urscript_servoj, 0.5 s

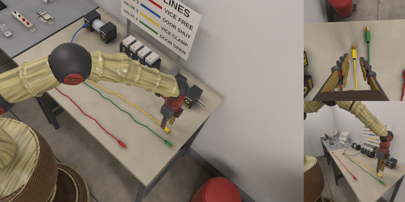R joints 57 38 22 70 0 51 57, 409 -590 65, 0 1 -100, -91 42 0, 30. Torso joints 249. Base. Camera -144 -573 1115, 52 6 -85, 28 -95 10
servoj([1.0024, 0.6618, 0.3756, 1.2140, 0.0030, 0.8920, 0.9959])
rq_move(196)
set_torso([0.249])
set_base([0.000, 0.000, 0.0000])

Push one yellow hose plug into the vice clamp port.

servoj([1.0024, 0.7118, 0.3988, 1.1981, 0.0029, 0.8312, 0.9955])
set_base([0.000, 0.000, 0.0003])
